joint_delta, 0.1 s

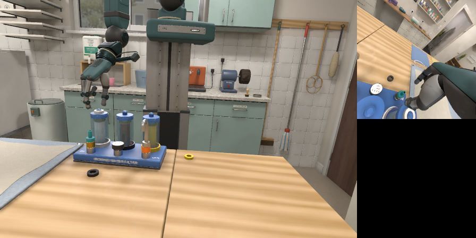R joints 32 59 120 -36 0, 467 -235 187, 1 0 -100, 85 -53 1, 27, tips 15 17 125, 15 76 126, 6 43 74. Torso joints 980. Base. Camera 1137 -35 325, -96 9 -26, 8 100 5

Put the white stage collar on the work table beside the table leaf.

R532479557470498500t500500500i500501500m500500500 B500500500
